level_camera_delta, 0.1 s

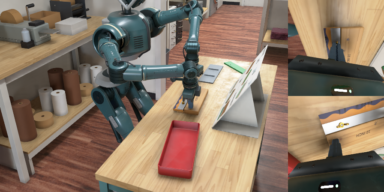R 200 722 1286, 9 97 25, 35 -26 90, 0. L 223 711 1469, 0 100 0, 81 0 -59, 2. Base. Camera 760, -1 46 89, 100 3 0

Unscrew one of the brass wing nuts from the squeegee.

R500503499500500500501 L500499500500500500540 B500500500
